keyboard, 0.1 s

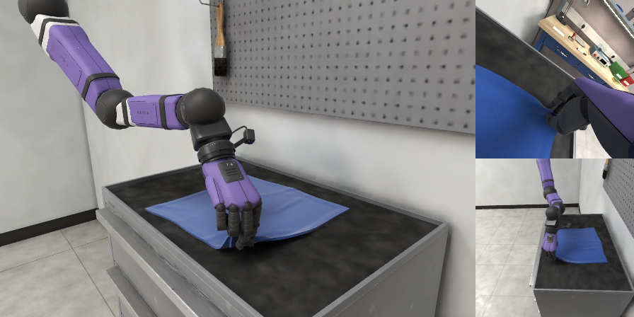R 1 288 517, -2 100 4, 49 4 -87, 4, tips 15 38 123, 24 59 122, 7 54 125, -9 31 78, -18 32 70. Base. Camera 321, -1 27 96, 100 2 0

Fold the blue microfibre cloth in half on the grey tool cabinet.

> r2 w1 x4 thumb 0 1 0
